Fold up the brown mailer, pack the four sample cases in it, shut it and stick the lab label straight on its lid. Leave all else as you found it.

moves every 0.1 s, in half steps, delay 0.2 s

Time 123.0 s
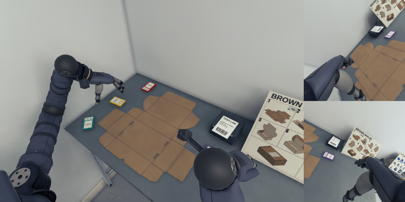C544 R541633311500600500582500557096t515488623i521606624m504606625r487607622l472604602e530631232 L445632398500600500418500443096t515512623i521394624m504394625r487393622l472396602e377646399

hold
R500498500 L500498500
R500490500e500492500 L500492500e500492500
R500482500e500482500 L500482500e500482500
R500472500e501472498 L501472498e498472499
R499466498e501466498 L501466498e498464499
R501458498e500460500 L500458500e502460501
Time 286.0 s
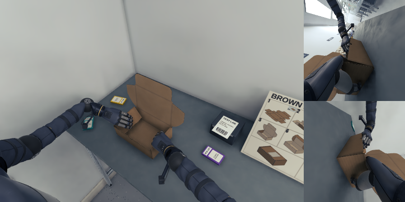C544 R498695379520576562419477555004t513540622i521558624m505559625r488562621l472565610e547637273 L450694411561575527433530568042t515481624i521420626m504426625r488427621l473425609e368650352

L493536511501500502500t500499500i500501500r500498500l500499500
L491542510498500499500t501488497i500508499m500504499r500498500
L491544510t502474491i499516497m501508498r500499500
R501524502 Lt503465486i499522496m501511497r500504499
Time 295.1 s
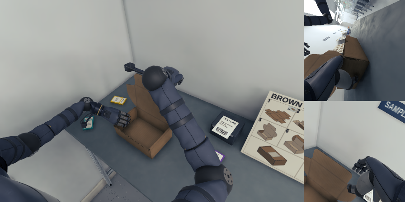C544 R504621399494596528555480581046t515516624i521577625m504578625r488578621l473580609e530624308 L448695414557577529432524569004t514460622i522442623m505441624r488439622l472436610e366648354

hold
R503502505500502500500
R501502502
hold
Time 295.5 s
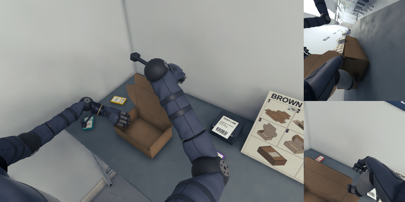C544 R506622402490595528563484576046t515516624i521577625m504578625r488578621l473580609e529623310 L448695414557577529432524569004t514460622i522442623m505441624r488439622l472436610e366648354

hold
hold
R501502502
R502500501
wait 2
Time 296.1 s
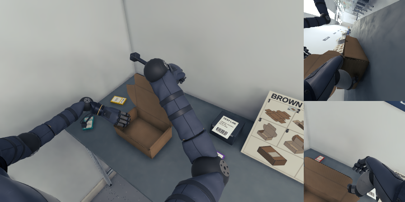C544 R506622402490595528563484576046t515516624i521577625m504578625r488578621l473580609e529623310 L448695414557577529432524569004t514460622i522442623m505441624r488439622l472436610e366648354

hold
R495520509498500501500
R491536512495500503500
R488546513495500505500
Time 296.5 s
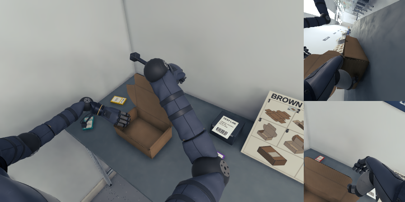C544 R505623402490595528563485576046t515516624i521577625m504578625r488578621l473580609e528624310 L448695414557577529432524569004t514460622i522442623m505441624r488439622l472436610e366648354

R488542513495500505500
R491526510
R498512506
hold
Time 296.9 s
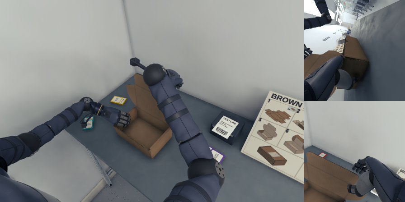C544 R503630403487596525563489577046t515516624i521577625m504578625r488578621l473580609e526627310 L448695414557577529432524569004t514460622i522442623m505441624r488439622l472436610e366648354

hold
R506504510497500503500t500504500i500497500m500496500r500496500l500495500
R508506517497500505500i500496500m500495500r500495500l500494500
R507504514497500503500t500504500i500496500m500495500r500495500l500494500
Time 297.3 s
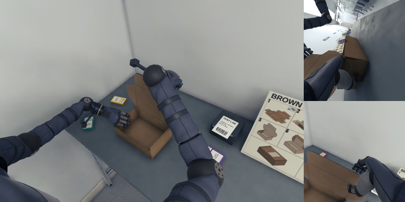C544 R503631404486596524564490577045t515517624i521577625m504577625r488577622l473579609e526627310 L448695414557577529432524569004t514460622i522442623m505441624r488439622l472436610e366648354

Rt500503500i500496500m500495500r500495500l500494500
R501502504i500496500m500495500r500495500l500495500
R499502504502500499500t500503500i500496500m500495500r500495500l500495500
R496504499511500490500i500496500m500495500r500495500l500495500
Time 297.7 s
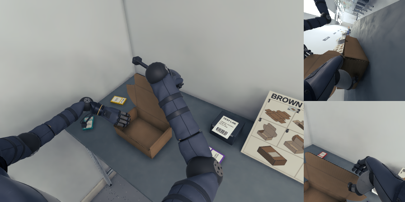C544 R504631405485596523564492577034t515521624i521571625m504570625r488570622l473571609e525626311 L448695414557577529432524569004t514460622i522442623m505441624r488439622l472436610e366648354

R492506492522500481500t500503500i500496500m500495500r500495500l500495500
R489506487527500476500t500503500i500496500m500495500r500495500l500495500
R489506487529500477500t500503500i500496500m500495500r500495500l500495500
R489508489529500477500t500503500i500496500m500495500r500495500l500495500e515526469
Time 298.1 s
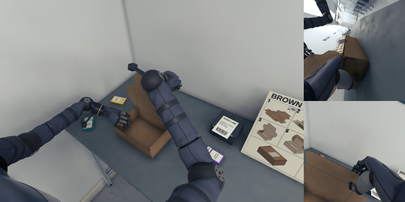C544 R502631403496593536562474574026t515525624i521566625m504564625r488564622l473565609e527630306 L448695414557577529432524569004t514460622i522442623m505441624r488439622l472436610e366648354

R488510491529500477500t500503500i500496500m500495500r500495500l500495500
R490512491529500477500t500504500i500496500m500495500r500495500l500495500
R491516494529500477500i500496500m500495500r500495500l500495500
R491520494529500477500t500504500i500496500m500495500r500495500l500495500
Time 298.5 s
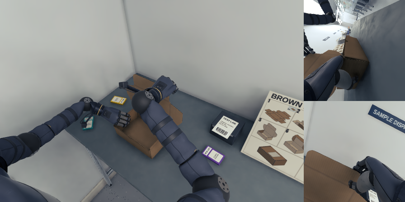C544 R500632401512583555555448566017t515528624i521562625m504558625r488558622l473558609e529636300 L448695414557577529432524569004t514460622i522442623m505441624r488439622l472436610e366648354

R491520494529500477500t500504500i500501500m500495500r500495500l500496500
R491524494529500477500t500504501m500496500e501522473
R493530494527500476500t500500501i500499500m500499500e500520475
R495536497527500476500t501511496i500488497m501497498e496522476
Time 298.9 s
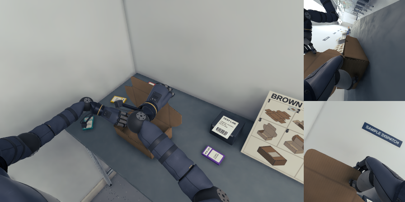C544 R499635399525565571544427552010t515533624i521563626m504552626r488552622l473553609e529642294 L448695414557577530432524569004t514460622i522442623m505441624r488439622l472436610e366648354

R494540500527500476500t503525490i499478493m501494496e493522480
R497548503528500474500t505534483i498473489m501491495e490520483
R500552506528500474500t504530485i498479491m501490495e487516488 L502522499501502496500
R500554506527500476500t504527486m501485492r501492496l500498500e485514496
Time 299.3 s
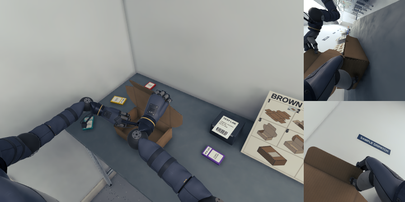C544 R498639398535544583529411534000t516541622i523554624m504552625r487552622l473553609e528646289 L448695414556577530431523569004t514460622i522442623m505441624r488439622l472436610e366648354

R502558509525500478500t503524487
R504548509514500487500t504524486i503482492m500486493r501492497
R506536510503502497500
hold
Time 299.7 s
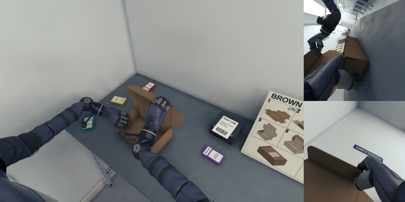C544 R497644398540521589514402516000t514543621i516555624m504555626r486555623l473551609e526648289 L448695414556577530431523569004t514460622i522442623m505441624r488439622l472436610e367648354

hold
hold
R498514501t504522489i502486494m498488494r502493497
R491506494t501509496i501495498m499495498r501497499
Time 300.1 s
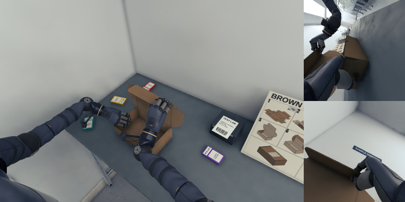C544 R498645398541520589513402515000t515543621i518554624m507555626r486555623l473551609e525648289 L448695414556577530431523569004t514460622i522442623m505441624r488439622l472436610e367648354

R490500491t500499500i500501500m501500500r500501500l500501500
R490498491t500498500i499502500m501502500r499502500l500502500
R490508491t500497500i499502500m501503500r500503500l500504500
R491524494t500496500i499503499m501503499r500504500l500505500
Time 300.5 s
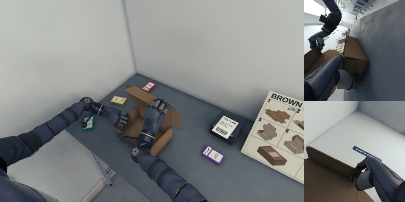C544 R495643395540521589514402517001t515541621i518557624m506557627r486557623l473552609e526649288 L448695414556577530431523569004t514460622i522442623m505441624r488439622l472436610e366648354

R495536497t500487502i500512500m500507498r499515498l499516500
R499542502t500484503i501516500m499511499r501515498l500516501
R506544510t500486503i502516500m499509499r502512497l500512500
R509544513i502510500m498503498r502508497l500509500
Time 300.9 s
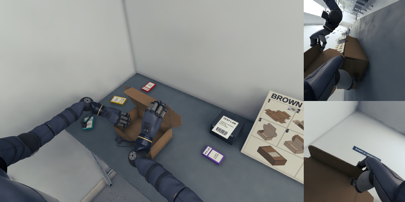C544 R493648392540521589514402516027t515530623i518571625m506571627r486572622l472566610e524651286 L448695414556577530431523569004t514460622i522442623m505441624r488439622l472436610e366648354

R508534510t500496500i503504499m498497497r502502498
Ri503500500m498492497
Ri502497500m499489497r501497499
Ri501495501m499487498r501495500
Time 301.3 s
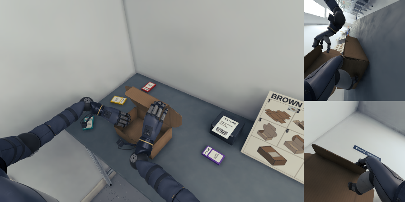C544 R493652393540520589514402516046t515522624i522583624m504582626r488583620l472575610e523651286 L448695414556577530431523569004t514460622i522442623m505441624r488439622l472436610e366648354

Ri500494500m499485497r501494500
Ri500494500m499484497r500493500
Ri500494500m500483497r500492500
Ri500494501m500483497r500491500
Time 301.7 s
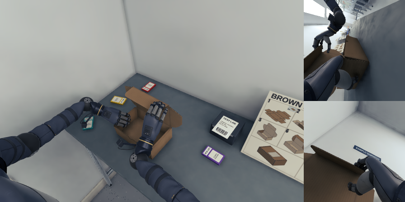C544 R493652393540520589514402516043t515521624i522579625m503579625r488580620l472575610e523651286 L448695414556577530431523569004t514460622i522442623m505441624r488439622l472436610e366648354

Ri499495500m500483496r500490500
Rr500491500
Rm501484496r500492500
Rm501484496r500492500
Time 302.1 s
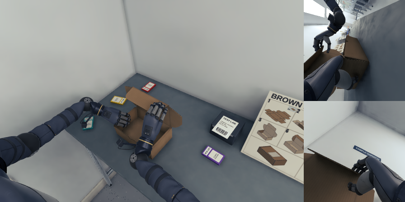C544 R493651393540520589513402516038t515521624i522573625m503575626r488574621l472575610e523651286 L448695414556577530431523569004t514460622i522442623m505441624r488439622l472436610e367648354

Ri499500500
R508518508i500502500m500484495
Ri500501500
Ri500499500r500493498
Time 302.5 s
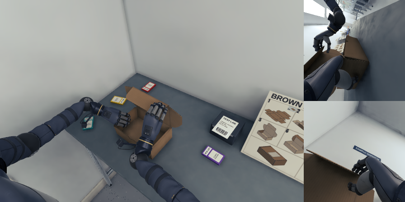C544 R493651393540520589513402516037t515521624i521573625m504574626r488573622l472575610e523651286 L448695414556577530431523569004t514460622i522442623m505441624r488439622l472436610e367648354

Rm501484494
R507514506t500495500i500504500m501490495r500499498l500505500
R504508501m501491495r500500499
R499500498r500502499e507496498
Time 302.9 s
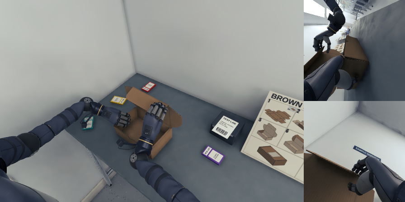C544 R493651393540520589513402516038t515520624i521573625m504573625r487573621l472577610e523651286 L448695414556577530431523569004t514460622i522442623m505441624r488439622l472436610e367648354

R499494498m500492497r500502500
R502482501490502508500m500494498
R508468508479502517500m500496499r500503501
R510454509473500524500m500499499r500503501
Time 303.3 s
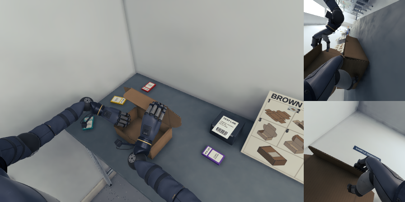C544 R492649392540524589516403519043t515516624i521577625m504571623r487575621l472580610e524651286 L448695414556577530431523569004t514460622i522442623m505441624r488439622l472436610e366648354

R506446502473500524500m500501500
R495440480481500518500m500503501e514490502
R482434450m500505502e514494495
R477434440498500501500m500506502
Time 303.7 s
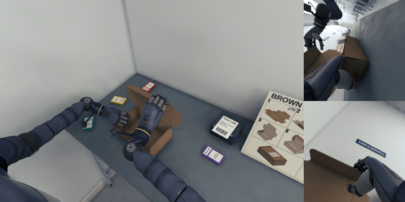C544 R492638390534545583530411535043t515516624i521577625m504571623r487578622l472580610e527649286 L448695414557577529432524569004t514460622i522442623m505441624r488439622l472436610e367648354

R476440456m500505501
R478442473m500503501
R478442480e490492522
R486456484
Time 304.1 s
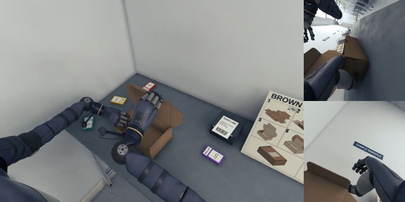C544 R487624379534546582531412536046t515516624i521577625m504577625r487578622l472580610e527649286 L448695414557577529432524569004t514460622i522442623m505441624r488439622l472436610e367648354

R493482494
R499498502
hold
hold
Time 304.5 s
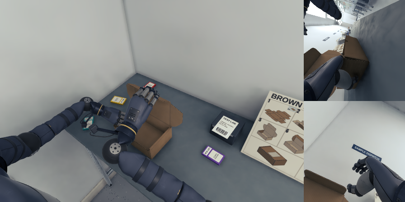C544 R485618377534546582531412536046t515516624i521577625m504578625r487578622l472580610e526648289 L448695414557577529432524569004t514460622i522442623m505440624r488439622l472436610e367648354

L501514498
L501508496
L505508483502496499500
L507508467503490497500
L509508451503486497500
L511508445503486497500
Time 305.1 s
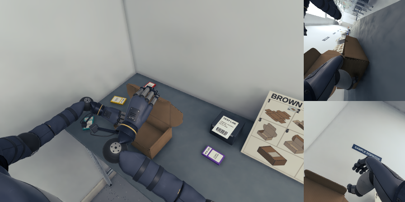C544 R485619377534546582531412536046t515516624i521577625m504578625r487578622l472580610e526648289 L448695412556577530431523568004t514460622i522442623m505440624r488439622l472436610e364649351

L512508441501484498500
L511508443501484498500
L513508441501484496500
L513506441501486496500
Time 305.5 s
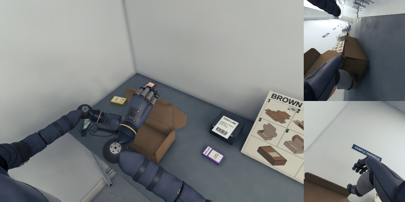C544 R485618377534546582531412536046t515516624i521577625m504578625r487578622l472580610e526648289 L450695402552577537423523560004t514460622i522442623m505440624r488439622l472436610e356653342

L512506447503488497500
L509506459503490497500
L507506475
L503506488501498498500
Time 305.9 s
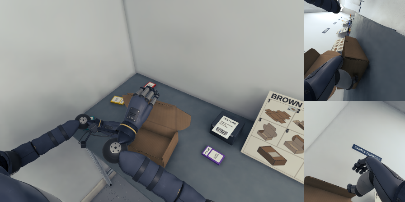C544 R485618377534546582531412536046t515516624i521577625m504578625r487578622l472580610e526648289 L452695392549577542418523553004t514460622i522442623m505440624r488439622l472436610e351654335

hold
L502506494
Lt504477489i499509496m500506497l501503499
Lt501492497i500503499m500502499r500501500l500501500
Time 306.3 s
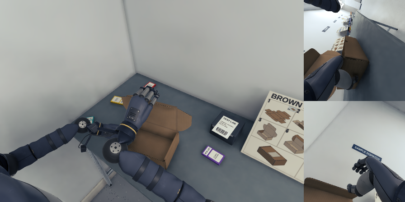C544 R485618377534546582531412536046t515516624i521577625m504578625r487578622l472580610e526648289 L452695390548577543417523551004t514460622i522441623m505440624r488439622l472436610e350654335

Lt500501500i500499500m500499500r500499500l500499500
Lt500502500i500498500m500498500r500498500l500498500
Lt500502500i500497500m500497500r500496500l500497500
Lt500503500i500496500m500496500r500495500l500497500
Lt501517501i500485501m500488500r500490500l500489500
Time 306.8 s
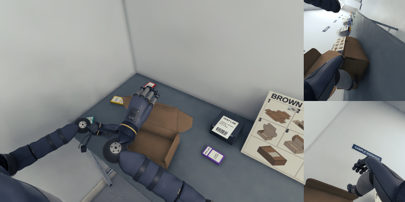C544 R485618377534546582531412536046t515516624i521577625m504578625r487578622l472580610e526648289 L452695390548577542417523551010t514463622i522439624m504438624r488436622l472434610e350655335

Lt501521501i500478501m500486500r500489500l500488500
Lt501516502i499478501m500489501r500490500l500490499
Li499484500
hold
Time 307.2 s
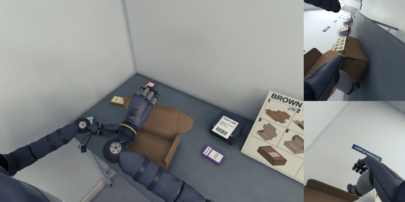C544 R485618377534546582531412536046t515516624i521577625m504578625r487578622l472580610e526648289 L452695390548577542417524551046t515482624i521417625m504424625r488424622l472422610e350655334

hold
Li499501500
L501502496i500504500
L501498498i500505501
L501496498i501506501
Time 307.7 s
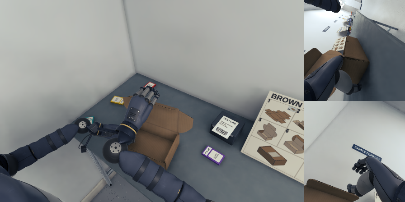C544 R485618377534546582531412536046t515516624i521577625m504578625r487578622l472580610e526648289 L452695390548577542417524551052t515484625i520411625m504423625r488422622l472420609e350655334

L501488498i500508501
L499464496i500508500
L496438493
L491422487
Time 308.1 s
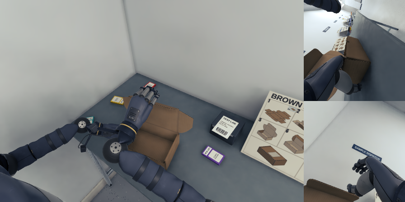C544 R485619377534546582531412536046t515516624i521577625m504578625r487578622l472580610e526648289 L452691389548576543417523551048t515484625i521420626m504423625r488422622l472420609e349654335

L486416484
L478406480
L474404481500496500500
L476430498496484501500
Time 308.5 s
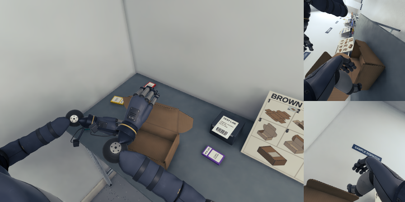C544 R485619377534546582531412536046t515516624i521577625m504578625r487578622l472580610e526648289 L449673386548576543417523551047t515484625i521422626m504423625r488422622l472420609e342647338

L479462523491472502500
L475496541489466503500
L462520548488464505500
L449534551488464505500
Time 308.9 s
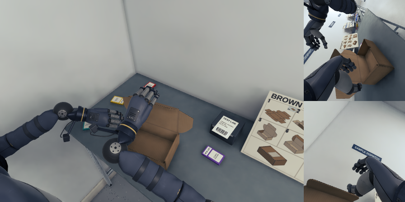C544 R485618377534546582531412536046t515516624i521577625m504578625r487578622l472580610e526648289 L444664390539579547410524535047t515484625i521422626m504423625r488422622l472420609e337644338

L441534551488464505500
L430534552485466509500
L422534554485468510500
L417532555484472512500
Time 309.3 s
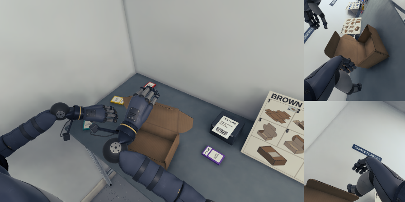C544 R485618377534546582531412536046t515516624i521577625m504578625r487578622l472580610e526648289 L431671401523585547403522508047t515484625i521422626m504423625r488422622l472420609e334643335

L411528553482476512500e482480506
L408524552484482514500e483474510
L406526550483488516500e485470517
L412532545485494519500
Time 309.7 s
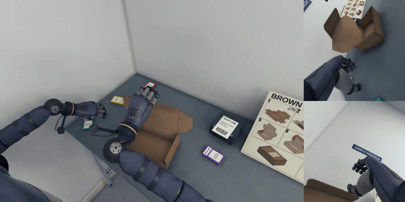C544 R485619377534546582531412536046t515516624i521577625m504578625r487578622l472580610e526648289 L411678412508592538402513488047t515484625i521422626m504423625r488422622l472420609e330638336

L420538537487498519500
R502500501 L451526522492500514500
hold
L500500500
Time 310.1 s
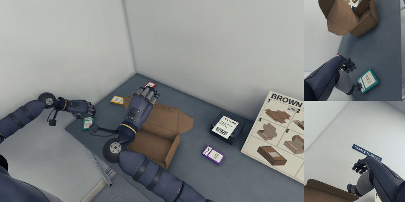C544 R485619377534546582531412536046t515516624i521577625m504578625r487578622l472580610e526648289 L395685419496595529401500485047t515484625i521422626m504423625r488422622l472420609e328634339

hold
hold
Lt500503500i500496501m500504498r500501499
Lt500512501i498487501m500520487r500514494l501507500
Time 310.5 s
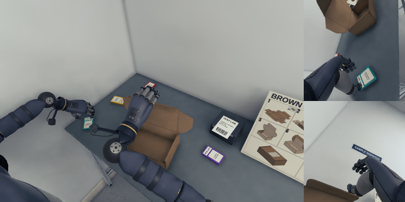C544 R485618377534546582531412536046t515516624i521577625m504578625r487578622l472580610e526648288 L395685419495595529401499485047t515484625i521422626m504423625r488422622l472420609e329633340

Lt500521500i496480500m501528472r501533476l505527492
Lt500523498i495480498m502527459r502535457l507540471
Lt500516497i496486497m502513465r500520457l505531456
Li498493498m501504480l501511464
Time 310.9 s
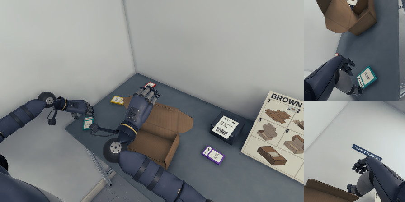C544 R485618377534546582531412536046t515516624i521577625m504578625r487578622l472580610e526648288 L395685419495595529401499485062t515504625i517401626m505453595r489455596l477449598e329634340

Lm500500492r501500491l500500481
Lr501500498l500499494
Lr501500498l501500497
Lr500500498
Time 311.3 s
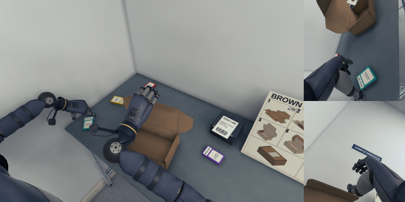C544 R485619377534546582531412536046t515516624i521577625m504578625r487578622l472580610e526648288 L395685419495595529401499485071t515512623i515395624m506456575r490460570l478461561e329634340

Lr500500497
hold
Lt500496501i500502500r500500498
L497518503t500490501i500510501
L494544507502500499500i500505501
L496556507i500504500
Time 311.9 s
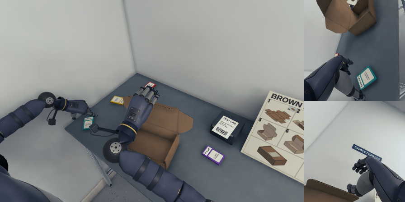C544 R485618377534546582531412536046t515516624i521577625m504578625r487578622l472580610e526648288 L395686420495595530401499485064t515507624i515400625m506456575r490460566l479461560e329634340

L497552503t500493501i500504501
L500540500t500499501i500502500
L501532498
L501520498t500502500
